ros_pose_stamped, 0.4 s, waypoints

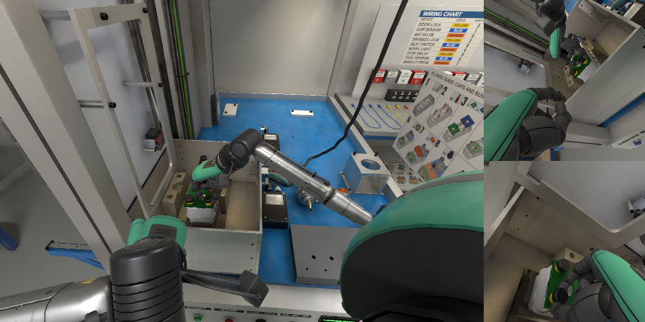R 490 -236 980, 2 -4 -100, 80 60 0, 7, tips 16 31 125, 16 63 125, 7 44 68, -10 40 60, -21 40 54. L 319 -62 1073, 26 25 -93, -83 55 -9, 0, tips 33 -78 95, 29 -110 121, 5 -40 64, -10 -37 59, -22 -38 54. Base. Head -36 36. Camera 83 -51 1437, 65 -47 -60, -58 -81 2
right_pose: {position: {x: 0.4903, y: -0.2358, z: 0.9798}, orientation: {x: 0.447, y: 0.894, z: -0.011, w: 0.019}}
right_gripper: {position: 0.0073}
right_thumb: {thumb_x: 0.0158, thumb_y: 0.0309, thumb_z: 0.1246}
right_index: {index_x: 0.0163, index_y: 0.0629, index_z: 0.1253}
right_middle: {middle_x: 0.0066, middle_y: 0.0435, middle_z: 0.0678}
right_ring: {ring_x: -0.0101, ring_y: 0.0404, ring_z: 0.0600}
right_little: {little_x: -0.0213, little_y: 0.0405, little_z: 0.0542}
left_pose: {position: {x: 0.3189, y: -0.0625, z: 1.0726}, orientation: {x: -0.473, y: 0.862, z: 0.045, w: 0.177}}
left_gripper: {position: 0.0000}
left_thumb: {thumb_x: 0.0326, thumb_y: -0.0776, thumb_z: 0.0946}
left_index: {index_x: 0.0287, index_y: -0.1096, index_z: 0.1213}
left_middle: {middle_x: 0.0054, middle_y: -0.0403, middle_z: 0.0643}
left_ring: {ring_x: -0.0097, ring_y: -0.0374, ring_z: 0.0589}
left_little: {little_x: -0.0222, little_y: -0.0378, little_z: 0.0540}
base: {forward: 0.0000, left: 0.0000, turn_left: 0.000}
head: {pan: -0.621, tilt: 0.620}

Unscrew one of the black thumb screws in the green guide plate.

right_pose: {position: {x: 0.4900, y: -0.2349, z: 0.9796}, orientation: {x: 0.069, y: 0.994, z: -0.005, w: 0.089}}
right_gripper: {position: 0.0000}
right_thumb: {thumb_x: 0.0163, thumb_y: 0.0482, thumb_z: 0.1191}
right_index: {index_x: 0.0181, index_y: 0.0482, index_z: 0.1205}
right_middle: {middle_x: 0.0067, middle_y: 0.0436, middle_z: 0.0638}
right_ring: {ring_x: -0.0100, ring_y: 0.0415, ring_z: 0.0573}
right_little: {little_x: -0.0213, little_y: 0.0409, little_z: 0.0520}
left_pose: {position: {x: 0.3193, y: -0.0627, z: 1.0724}, orientation: {x: -0.472, y: 0.863, z: 0.046, w: 0.175}}
left_thumb: {thumb_x: 0.0328, thumb_y: -0.0779, thumb_z: 0.0950}
left_index: {index_x: 0.0293, index_y: -0.1090, index_z: 0.1213}
left_middle: {middle_x: 0.0054, middle_y: -0.0403, middle_z: 0.0642}
left_ring: {ring_x: -0.0095, ring_y: -0.0376, ring_z: 0.0596}
left_little: {little_x: -0.0221, little_y: -0.0378, little_z: 0.0540}
base: {forward: 0.0000, left: -0.0003, turn_left: 0.000}
